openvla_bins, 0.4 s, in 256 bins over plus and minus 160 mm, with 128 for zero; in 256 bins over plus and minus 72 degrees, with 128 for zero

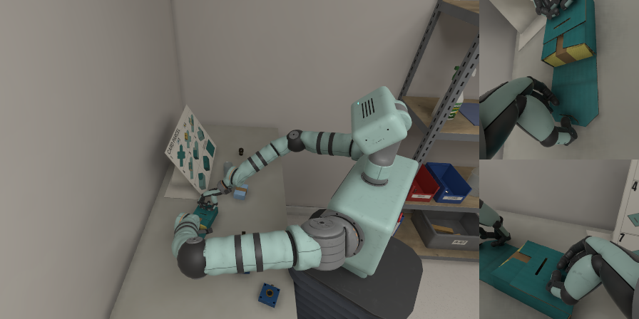R -145 220 1205, -21 97 10, -94 -23 26, 0, tips 16 30 88, 16 49 89, 6 37 61. L -209 335 1105, -3 90 44, 42 41 -81, 15, tips 16 -21 90, 14 -59 92, 5 -37 62. Base. Camera 958, 3 -78 -62

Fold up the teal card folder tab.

128 128 128 128 128 128 13 128 128 128 128 128 128 128 128 128 130 125 135 142 125 133 50 127 129 128 128 128 128 128 128 128 128 128 128
